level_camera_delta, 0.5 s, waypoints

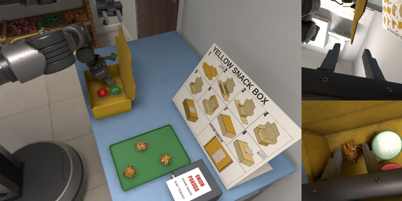R -186 707 705, 36 93 12, 31 0 -95, 40. L -156 467 832, 31 0 -95, 95 9 31, 45. Base. Camera 1528, 0 77 64, 100 0 0

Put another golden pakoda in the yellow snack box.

R500500500500500500510 L500500500 B500500500
